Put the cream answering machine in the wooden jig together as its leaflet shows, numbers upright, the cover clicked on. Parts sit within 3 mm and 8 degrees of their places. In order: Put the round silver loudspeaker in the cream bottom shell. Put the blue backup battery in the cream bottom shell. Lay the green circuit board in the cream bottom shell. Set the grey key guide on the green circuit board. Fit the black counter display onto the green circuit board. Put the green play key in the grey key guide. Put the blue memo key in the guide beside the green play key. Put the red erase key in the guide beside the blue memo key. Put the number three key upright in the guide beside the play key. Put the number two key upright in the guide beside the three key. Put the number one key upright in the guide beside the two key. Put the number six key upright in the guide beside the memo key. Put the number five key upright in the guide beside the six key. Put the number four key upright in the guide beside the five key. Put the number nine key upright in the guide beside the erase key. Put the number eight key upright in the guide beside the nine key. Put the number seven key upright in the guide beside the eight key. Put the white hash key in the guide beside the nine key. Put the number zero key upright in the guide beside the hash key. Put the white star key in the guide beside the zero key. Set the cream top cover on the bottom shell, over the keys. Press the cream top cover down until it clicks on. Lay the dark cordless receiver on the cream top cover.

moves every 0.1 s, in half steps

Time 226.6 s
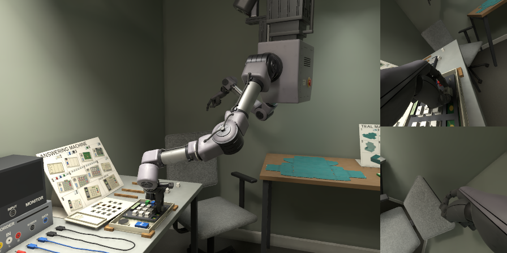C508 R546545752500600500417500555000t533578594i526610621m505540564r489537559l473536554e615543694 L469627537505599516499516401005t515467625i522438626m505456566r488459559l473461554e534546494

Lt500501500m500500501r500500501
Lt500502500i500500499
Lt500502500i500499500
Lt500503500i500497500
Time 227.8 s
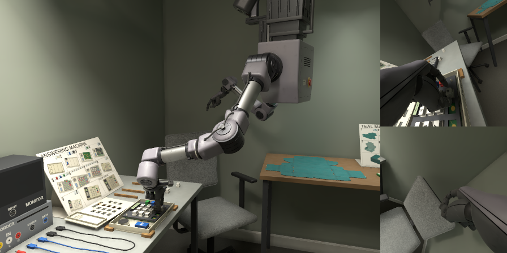C508 R546545752500600500417500555000t533578594i526610621m505540564r489537559l473536554e615543694 L469624537505599516499516401014t515474625i522433626m505457574r489460566l473462559e535545492

L500488500
L500496500
hold
hold
hold
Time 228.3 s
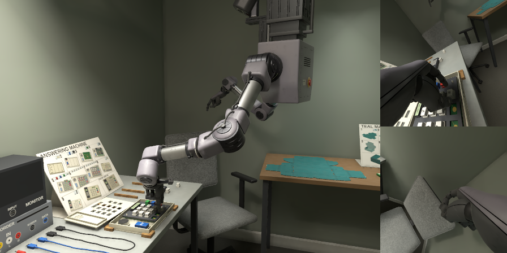C508 R546545752500600500417500555000t533578594i526610621m505540564r489537559l473536554e615543694 L469623537505599516499516401014t515474625i522433626m505457574r489460566l473462559e535544491

L504488522t500501500
L508476546498500501500
L513482574496500501500
L516494594494500502500
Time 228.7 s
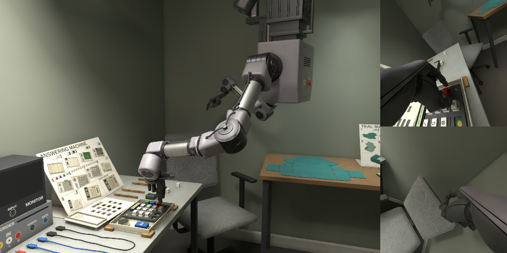C508 R546545752500600500417500555000t533578594i526610621m505540564r489537559l473536554e615543694 L471619545504599514499514401015t515475625i522433626m505457574r489460566l473462559e537546491

L517500608494498502500
L517500607494498502500
L518500604494500502500
L518500606494500502500
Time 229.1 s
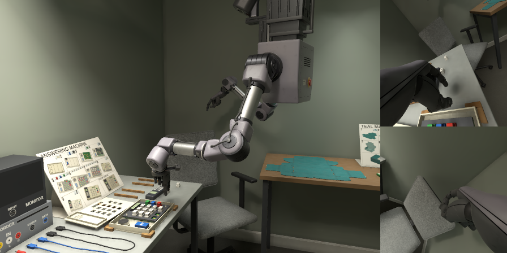C508 R546545752500600500417500555000t533578594i526610621m505540564r489537559l473536554e615543694 L474620567503599510500510401015t515475625i522433626m505457574r489460566l473462559e542557506

L518498606
L517498602494498502500
L517500602
L518500606494500502500
